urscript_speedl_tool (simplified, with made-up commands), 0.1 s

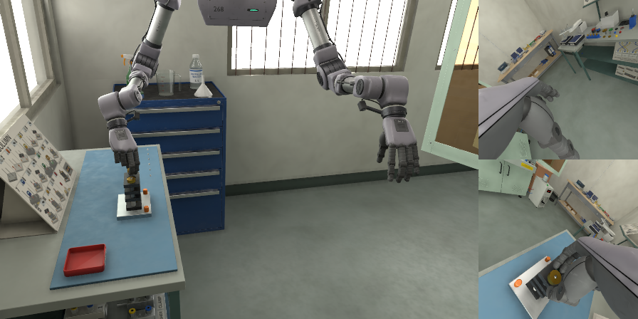R -352 560 1151, -2 100 0, 55 1 -83, 35, tips 15 22 124, 23 71 125, 5 72 125, -11 40 66, -27 38 60. L 420 434 937, 0 100 0, 0 0 100, 96, tips 15 12 123, 26 -105 124, 5 -106 125, -16 -106 122, -40 -102 103. Base. Camera 703, 1 41 91, 100 -3 0

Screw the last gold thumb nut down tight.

right: speedl(in_tool([0.000, 0.000, 0.006, -0.01, -0.03, -1.96]), a=5)
right: rq_move(162)
right: set_thumb([0.000, 0.000, 0.000])
right: set_index([0.000, 0.000, 0.000])
right: set_middle([0.000, 0.000, 0.000])
right: set_ring([0.000, 0.000, 0.000])
right: set_little([0.000, 0.000, 0.000])
left: speedl(in_tool([0.000, 0.000, 0.000, 0.00, 0.00, 0.00]), a=5)
left: rq_move(0)
left: set_thumb([0.000, 0.000, 0.000])
left: set_index([0.000, 0.000, 0.000])
left: set_middle([0.000, 0.000, 0.000])
left: set_ring([0.000, 0.000, 0.000])
left: set_little([0.000, 0.000, 0.000])
set_base([0.000, 0.000, 0.00])
